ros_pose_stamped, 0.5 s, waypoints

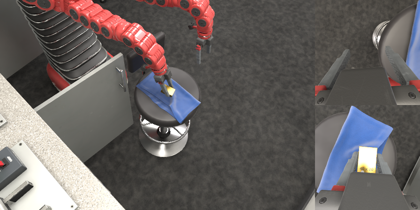R 762 47 689, 35 11 -93, 32 -95 0, 40. L 755 317 705, 18 1 -98, 9 -100 0, 80. Camera 1154 -474 1716, -32 36 -88, 72 69 2
right_pose: {position: {x: 0.7621, y: 0.0470, z: 0.6888}, orientation: {x: -0.969, y: -0.159, z: -0.186, w: 0.029}}
right_gripper: {position: 0.0396}
left_pose: {position: {x: 0.7553, y: 0.3166, z: 0.7049}, orientation: {x: -0.995, y: -0.043, z: -0.088, w: 0.003}}
left_gripper: {position: 0.0800}

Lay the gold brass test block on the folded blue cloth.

right_pose: {position: {x: 0.7478, y: 0.0921, z: 0.6341}, orientation: {x: -0.965, y: -0.190, z: -0.180, w: 0.036}}
right_gripper: {position: 0.0298}
left_pose: {position: {x: 0.7552, y: 0.3164, z: 0.7052}, orientation: {x: -0.995, y: -0.043, z: -0.088, w: 0.004}}
left_gripper: {position: 0.0795}
